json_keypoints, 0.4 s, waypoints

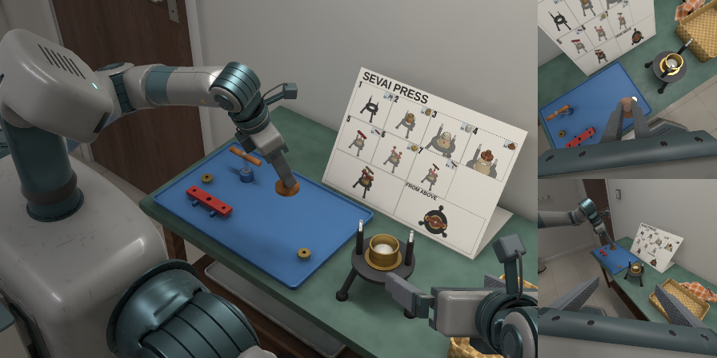R 390 -355 420, 44 69 -58, 76 -63 -16, 128. L 565 111 234, 34 -13 -93, -36 -93 0, 19. Base. Camera -185 -649 1133, 52 56 -65, 71 -70 -4
{"right": {"points": [337.2, -437.8, 489.6, 334.0, -308.9, 432.7, 446.6, -401.8, 408.3]}, "left": {"points": [524.6, 126.6, 346.3, 558.3, 93.2, 234.4, 572.1, 129.3, 234.4]}, "base": [0.0, 0.0, 0.000]}

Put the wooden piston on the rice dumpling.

{"right": {"points": [337.4, -438.5, 489.5, 334.1, -309.5, 432.6, 446.8, -402.4, 408.2]}, "left": {"points": [574.7, -30.0, 372.8, 605.1, -64.0, 260.8, 619.8, -37.4, 260.8]}, "base": [-0.1, -0.1, 0.000]}
